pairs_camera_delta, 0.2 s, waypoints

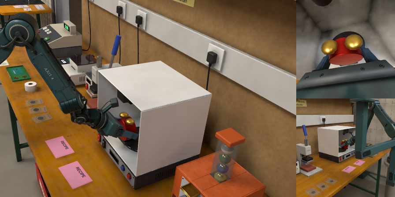R -74 114 1144, 68 30 67, 52 44 -73, 83. Camera 798, 8 -88 -48

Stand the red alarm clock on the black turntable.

position x=+25 y=-1 z=+17 rotation rx=+0.0 ry=+0.1 rz=+0.0 grip=-10
